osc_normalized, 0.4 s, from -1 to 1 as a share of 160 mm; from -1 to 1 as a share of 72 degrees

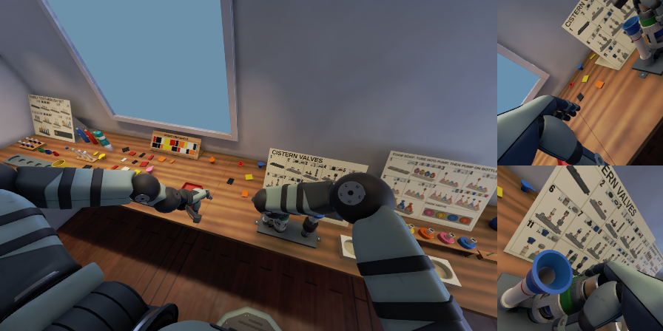R 510 -12 127, -1 0 -100, 86 -52 -1, 64, tips 13 1 105, 17 78 105, 3 78 105, -11 78 102. L 416 289 191, 0 -1 -100, -100 9 0, 81, tips 13 10 103, 18 -89 104, 3 -89 105, -11 -90 102. Base. Head 16 44. Camera 134 26 750, 69 20 -70, 28 -96 0

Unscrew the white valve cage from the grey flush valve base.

[-0.002, -0.003, -0.002, 0.004, -0.005, -0.229, -0.16, 0.000, 0.054, 0.000, 0.003, -0.044, 0.000, 0.000, -0.047, 0.000, 0.000, -0.036, 0.000, 0.000, 0.000, 0.000, 0.000, 0.000, 0.000, -1.00, 0.000, 0.000, 0.000, 0.000, 0.000, 0.000, 0.000, 0.000, 0.000, 0.000, 0.000, 0.000, 0.000, 0.000, 0.000, 0.000, 0.000]
